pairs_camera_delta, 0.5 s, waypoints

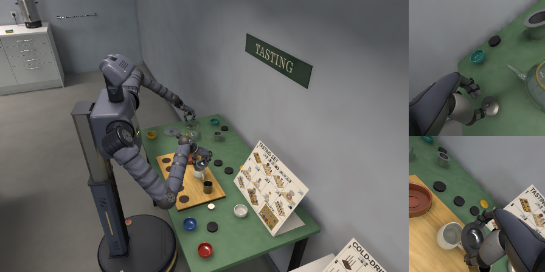R -18 153 1613, 0 83 56, 83 -32 47, 68, tips 15 6 124, 23 89 125, 6 89 125, -10 42 59, -22 41 53. L -114 -120 2167, 0 83 56, -89 25 -37, 26, tips 15 -26 125, 24 -67 125, 6 -67 125, -10 -40 66, -22 -39 60. Base. Camera 1186, 0 -83 -56

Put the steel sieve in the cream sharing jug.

R: position x=-14 y=+4 z=+47 rotation rx=+0.2 ry=-2.1 rz=-1.6 grip=-15 thumb thumb_x=+0 thumb_y=+7 thumb_z=+0 index index_x=+0 index_y=-3 index_z=+0 middle middle_x=+0 middle_y=-3 middle_z=+0 ring ring_x=+0 ring_y=+0 ring_z=+0 little little_x=+1 little_y=+0 little_z=+0 | L: position x=+0 y=+0 z=+0 grip=+1 thumb thumb_x=+0 thumb_y=+0 thumb_z=+0 index index_x=+0 index_y=+0 index_z=+0 middle middle_x=+0 middle_y=+0 middle_z=+0 ring ring_x=+0 ring_y=+0 ring_z=+0 little little_x=+0 little_y=+0 little_z=+0 | base forward=+0 left=+0 turn_left=+0.0
